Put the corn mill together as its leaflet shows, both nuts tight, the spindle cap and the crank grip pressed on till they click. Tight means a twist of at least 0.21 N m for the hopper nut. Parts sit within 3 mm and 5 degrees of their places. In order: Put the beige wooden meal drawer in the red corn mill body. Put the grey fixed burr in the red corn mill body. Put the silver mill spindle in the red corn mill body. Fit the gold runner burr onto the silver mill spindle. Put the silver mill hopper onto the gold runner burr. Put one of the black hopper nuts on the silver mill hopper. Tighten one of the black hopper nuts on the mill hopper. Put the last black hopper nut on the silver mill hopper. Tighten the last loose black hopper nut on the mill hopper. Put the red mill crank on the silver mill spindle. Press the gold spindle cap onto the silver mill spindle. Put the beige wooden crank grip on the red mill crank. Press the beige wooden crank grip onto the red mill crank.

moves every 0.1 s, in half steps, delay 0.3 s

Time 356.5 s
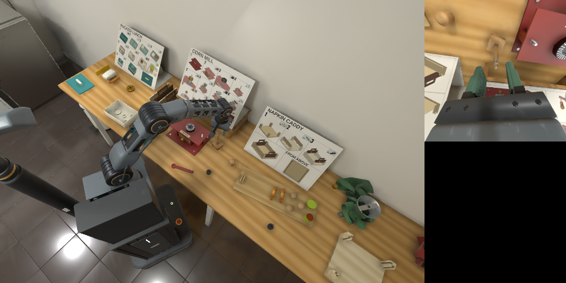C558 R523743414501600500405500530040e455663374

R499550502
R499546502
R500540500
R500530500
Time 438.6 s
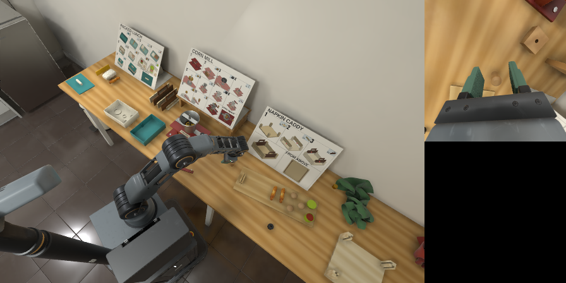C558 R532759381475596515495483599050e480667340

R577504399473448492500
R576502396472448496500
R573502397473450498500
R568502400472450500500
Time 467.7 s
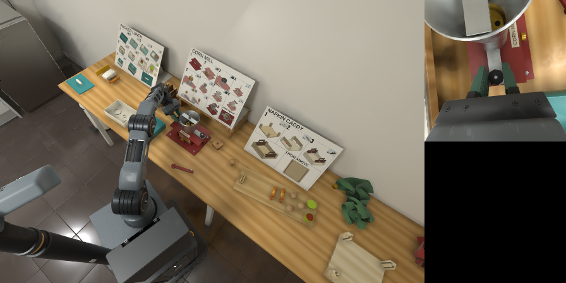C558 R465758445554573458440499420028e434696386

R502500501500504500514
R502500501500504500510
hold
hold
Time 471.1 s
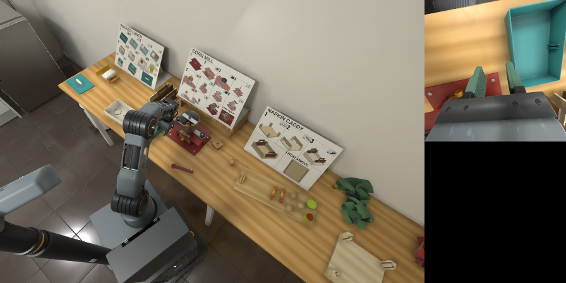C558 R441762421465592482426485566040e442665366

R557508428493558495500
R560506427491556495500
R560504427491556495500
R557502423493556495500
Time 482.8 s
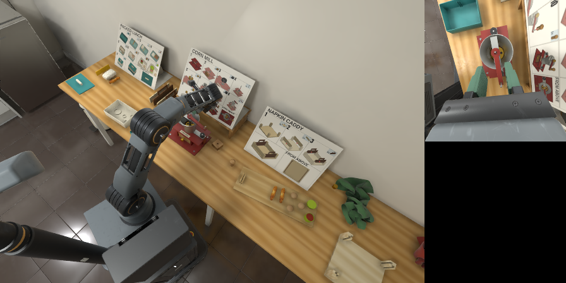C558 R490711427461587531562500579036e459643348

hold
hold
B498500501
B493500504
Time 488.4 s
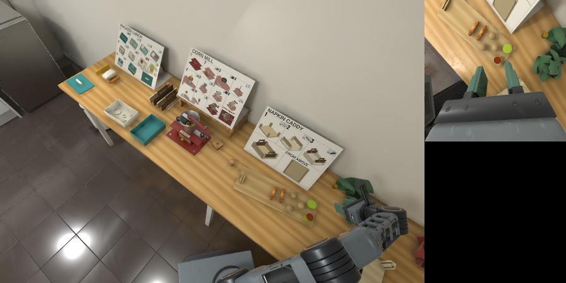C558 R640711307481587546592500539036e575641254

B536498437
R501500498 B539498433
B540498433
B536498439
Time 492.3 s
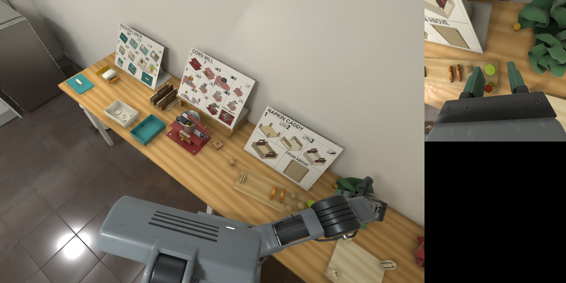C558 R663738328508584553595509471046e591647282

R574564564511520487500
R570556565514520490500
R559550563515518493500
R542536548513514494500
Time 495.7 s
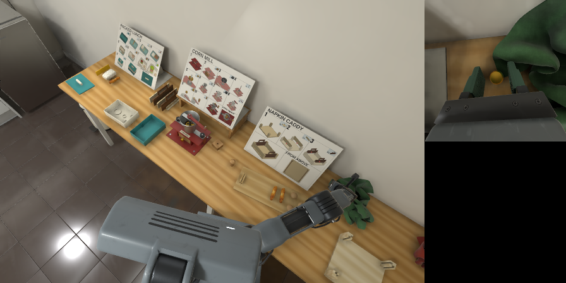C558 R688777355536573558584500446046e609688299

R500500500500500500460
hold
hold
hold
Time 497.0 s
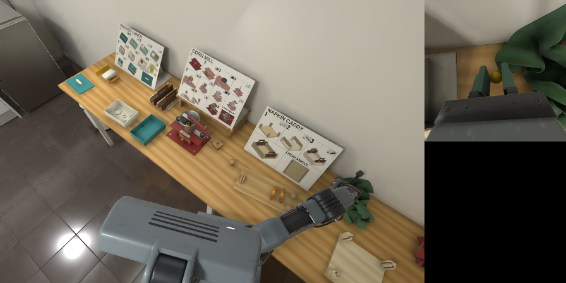C558 R688767355537573557584500446025e607681299

hold
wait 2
R500484500
R500464500
R500432500
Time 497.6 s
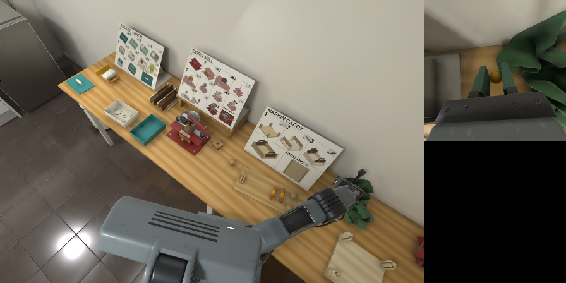C558 R688765355537573557584500446025e607679298

R502404501
R500388500
R497384501500498500500
R487382512498492499500
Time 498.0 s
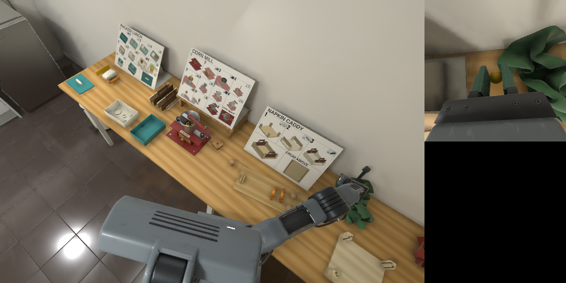C558 R688754355537573557584500446025e605673297

R473386526494484498500
R452400542488474498500
R433416554484466496500
R420434558481460495500
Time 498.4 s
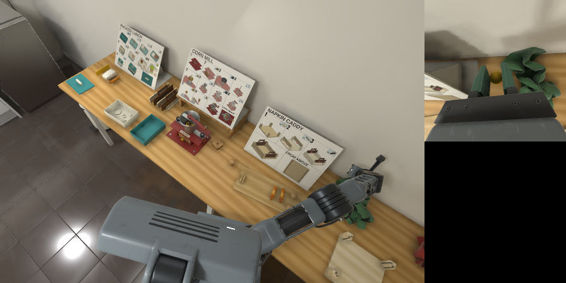C558 R686728356535574558586499450025e598661295

R410446556478456496500
R404454556478456496500
R400458556478456496500
R396468559479458499500
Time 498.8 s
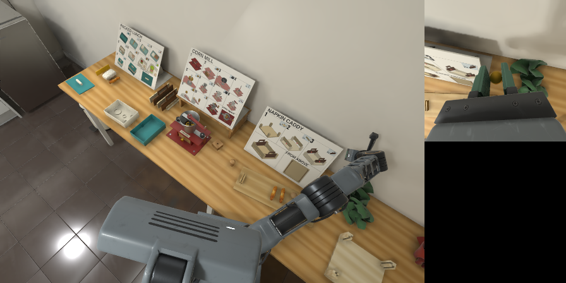C558 R671711368522580556596491475025e590652298

R397478563482462502500
R396492565485466505500
R393504567489470507500
R396512565493474508500
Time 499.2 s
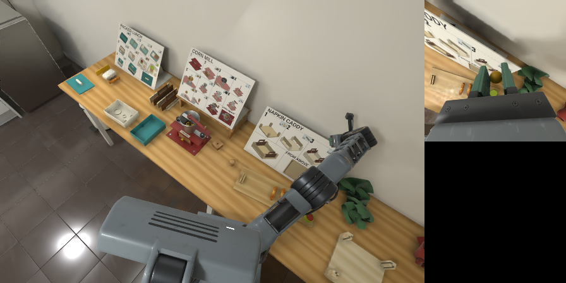C558 R652703378510587548599487504025e581647302

R394516565494476511500
R394516560494478511500
R391518555494478511500
R390518552496478511500
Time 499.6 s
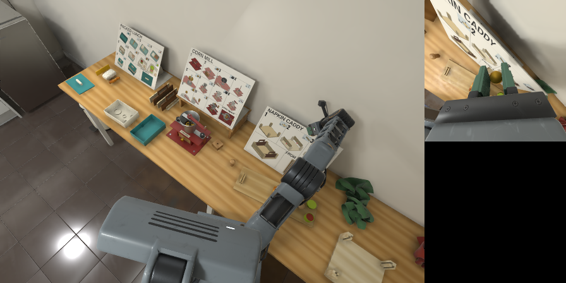C558 R626704395494592540595493530025e575648310

R389518550496478511500
R389518545496478509500
R389516544499478508500
R386514540499478508500
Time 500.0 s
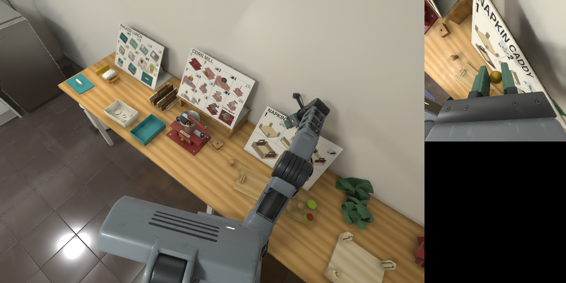C558 R602708407481592533589502546025e569650317

R385514538501478509500
R387514538503478508500
R387514538504478506500
R383514537506480507500
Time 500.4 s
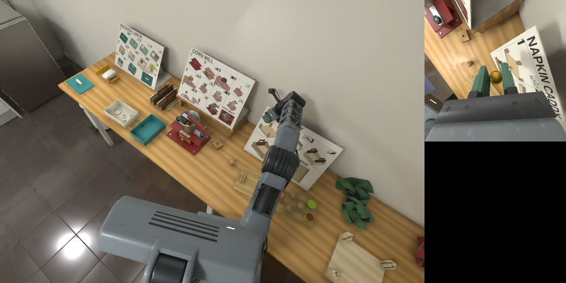C558 R577711416470591527580508560025e562653324

R384512535510480508500
R383512533512480509500
R381512532512482509500
R379510527512484509500
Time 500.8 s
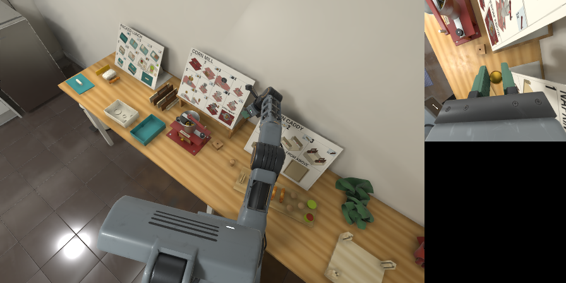C558 R551715425461589525568510572025e553657330

R379510525512484509500
R388508519512484509500
R396508516512484509500
R421504511510488508500
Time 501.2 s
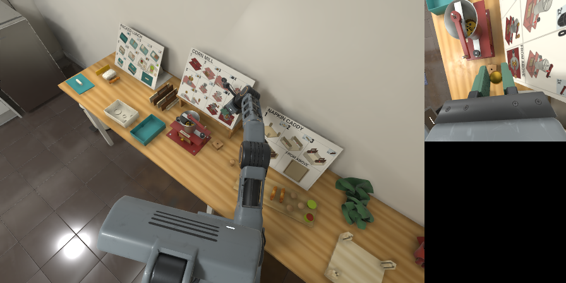C558 R524717431452584526557507582025e544661334

R454502504505494504500
R480500501
hold
R500500500
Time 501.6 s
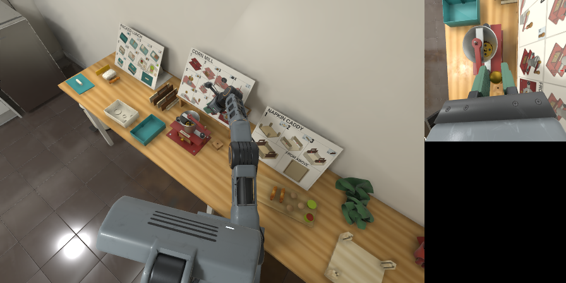C558 R504719434445579527548504588025e536665337

hold
hold
R489502500501498503500
R474506501503496503500
R449512500505494504500
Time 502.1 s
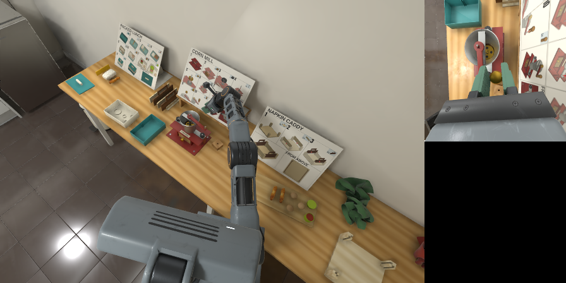C558 R503719434445579527548503588025e535666337

R429514501507492505500
R419516499507490505500
R424516497506490507500
R444512496506492507500
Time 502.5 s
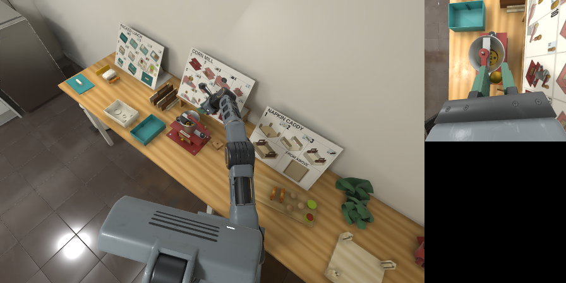C558 R495721434442577527544502590025e533667338

R467506496
R486502497
hold
R500500500
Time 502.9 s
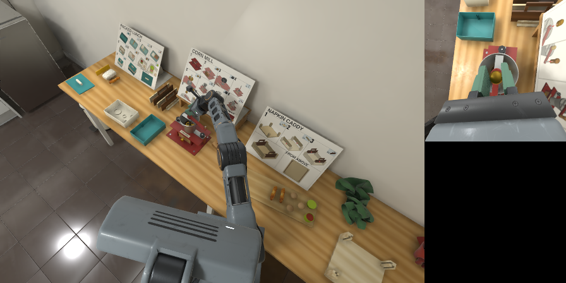C558 R480724434437573527538500592025e526671339

hold
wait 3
R500510500
R500522500500498500500
R499524502
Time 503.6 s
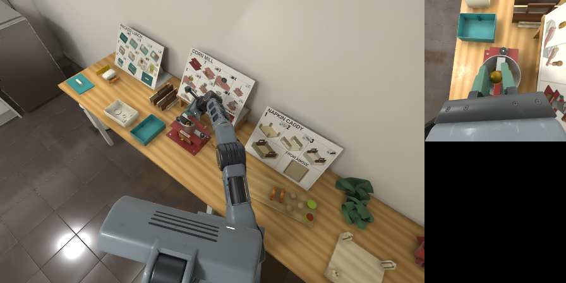C558 R479724434437573527539500592025e526671339

R501516503
R501510498
hold
R500500500
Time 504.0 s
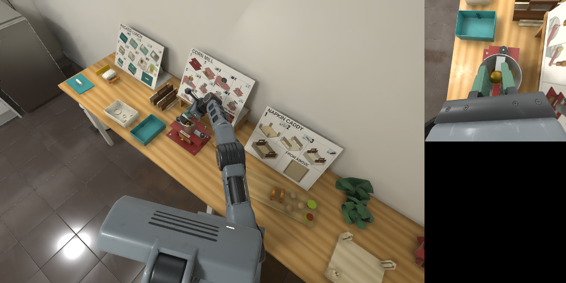C558 R479728434437573526538500593025e525673339

hold
hold
R500506500
R500514500
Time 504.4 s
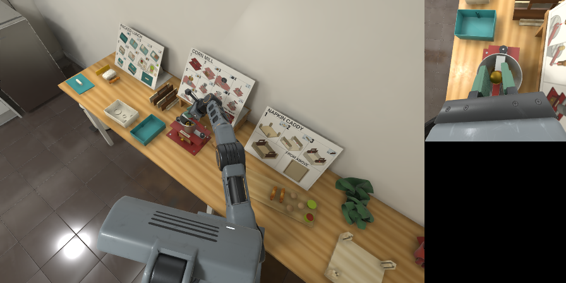C558 R479729434437573526538500593025e525673340

R500518500
R500520500
hold
hold
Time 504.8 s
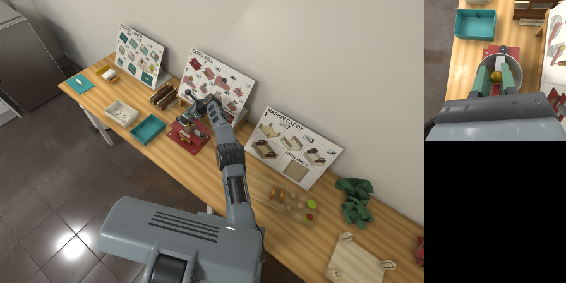C558 R479730434436573526538499593025e525674340

R500518500
hold
R500516500
R500510500
R500504500498500499519
R500502500
hold
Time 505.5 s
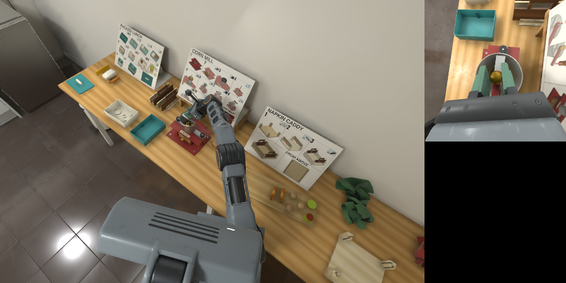C558 R479730434436572527538499593025e526674340

hold
hold
hold
hold
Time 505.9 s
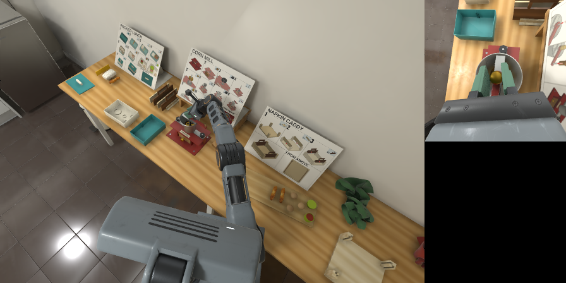C558 R479730434436573526538500593026e526674340

hold
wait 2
R501482498
R501464498
R504448500
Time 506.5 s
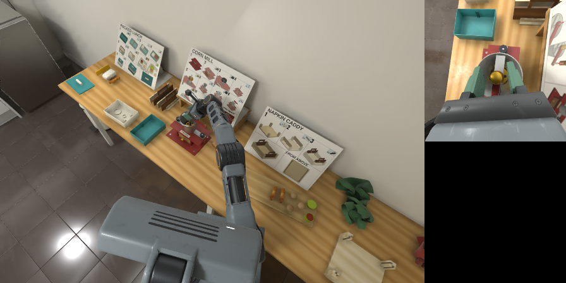C558 R479730434437573526538500593044e525674340

R513446499501498498510
R533458498500496496500
R556482493498494495500
R584508487496490494500
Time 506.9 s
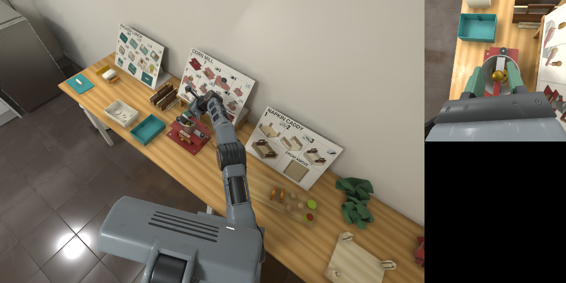C558 R479724434437573526538500593044e526671339

R605526478494486493500
R612534470491484495500
R606536463491482496500
R588546448491476501500
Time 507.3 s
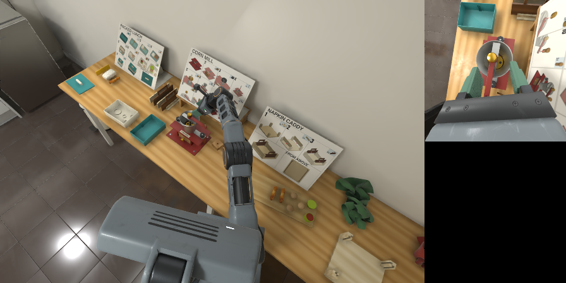C558 R494720431438576521532500595054e531668338

R570556434492470505500
R549564420489464511500
R534570410490458515500
R533570408496458516500
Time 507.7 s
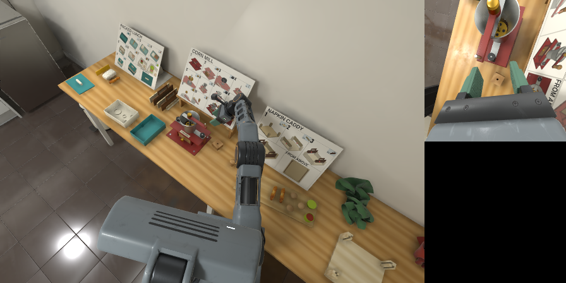C558 R515729422437577506516506598054e541666338

R541568409501460513500
R557566412506460507500
R567564420511462500500
R566558429514464497500
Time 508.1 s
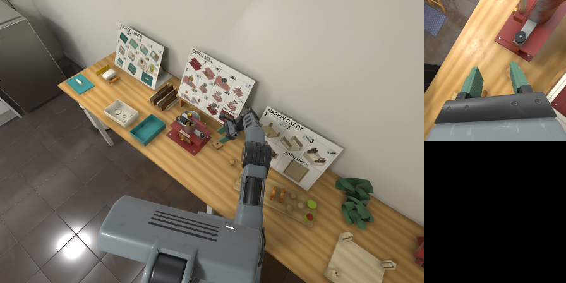C558 R524744402431570483486510599054e548668338

R557550440512470496500
R536540462508480497500
R516530480503490497500
R505516493501496498500
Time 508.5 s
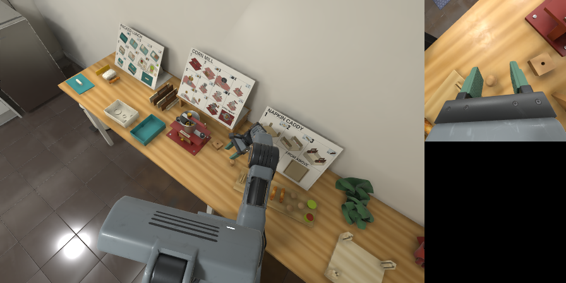C558 R538757386436572471460501592054e554668336

hold
hold
hold
hold
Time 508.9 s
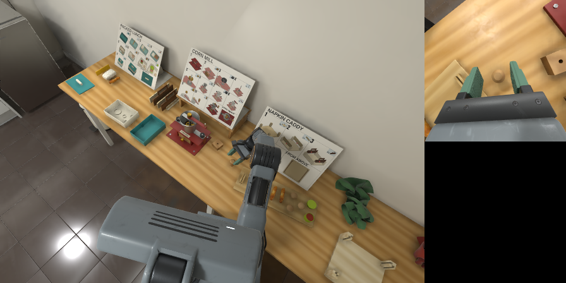C558 R541762382439573469454500589054e556669337

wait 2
R500510500
R500522500
R499534502
R499540502
R500536500
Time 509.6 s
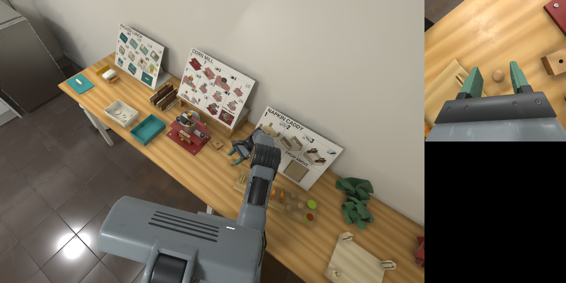C558 R541763382440573469454500589054e556669337

R500528500
R500514500
hold
hold
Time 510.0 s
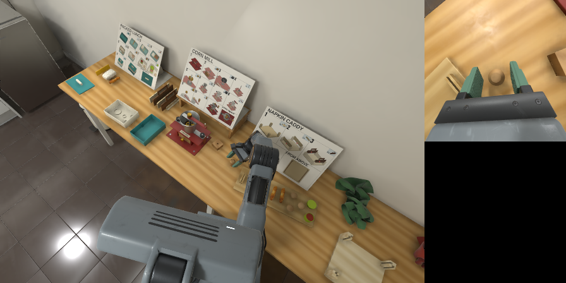C558 R541771382440573468454500589054e557675339

R500498500500500500460
R500500500500500500460
R500500500500500500460
hold
R500500500500500500460
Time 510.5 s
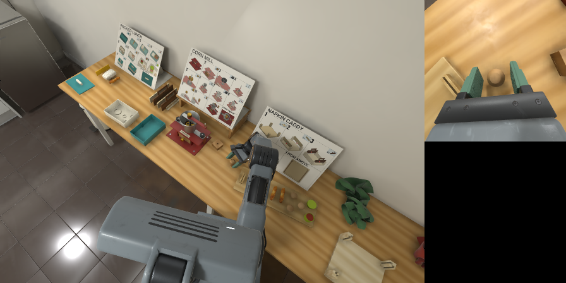C558 R541772382440573468454500589054e557676340

R500500500500500500465
hold
hold
R502498501
